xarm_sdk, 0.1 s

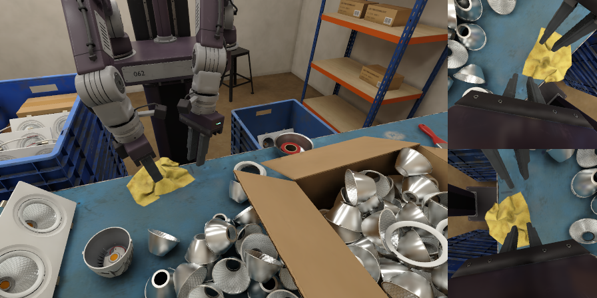R 489 -116 73, -9 19 -98, 97 26 -4, 24. L 473 -2 81, 9 -21 -97, -85 -53 4, 24. Camera 972 -69 512, -75 22 -63, 29 96 -1
right.set_servo_cartesian([489.3, -115.9, 73.4, -177.8, -11.7, 104.5])
right.set_gripper_position(185)
left.set_servo_cartesian([472.7, -1.7, 81.1, 177.9, -12.8, -57.7])
left.set_gripper_position(187)

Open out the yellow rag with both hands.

right.set_servo_cartesian([508.4, -128.7, 60.5, -178.1, -12.1, 114.1])
left.set_servo_cartesian([473.9, -15.1, 65.3, 177.9, -12.9, -57.8])
